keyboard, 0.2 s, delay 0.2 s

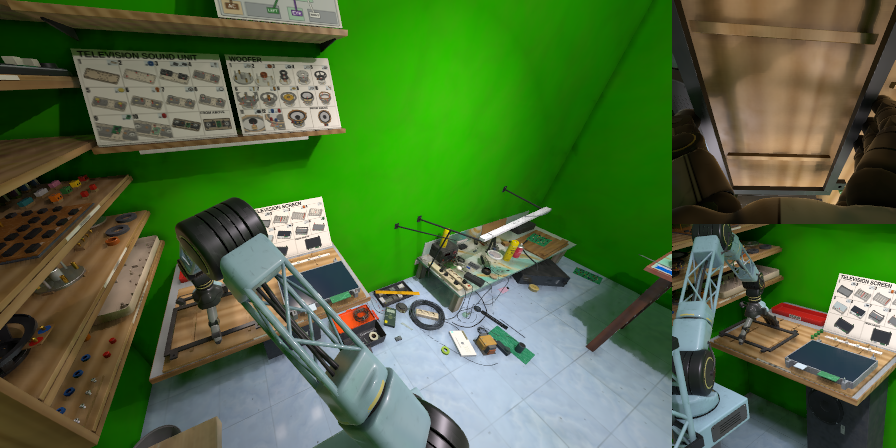R -475 796 569, -1 100 1, -40 -2 91, 152, tips 0 -116 159, 30 113 164, 0 113 164, -30 112 164. Base. Camera 838, 0 54 84, 100 0 0

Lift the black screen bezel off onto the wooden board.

> f2
